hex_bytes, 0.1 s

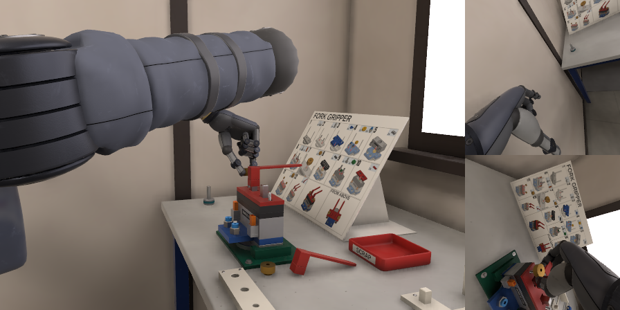R 29 156 839, 26 91 -33, 80 0 60, 6, tips 12 32 123, 15 62 124, 6 45 63, -10 43 56, -22 42 51. L -488 122 987, 0 100 0, -60 0 -80, 72, tips 15 12 123, 16 -105 124, 6 -44 74, -10 -40 66, -21 -39 60. Base. Camera 308, 0 15 99, 100 0 0

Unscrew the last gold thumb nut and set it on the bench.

8CE7CA84C800800800FFF8027998347F386683380080B7F2800800800800800800800800800800800800405800800800800800800800800800800800800800800800800800800
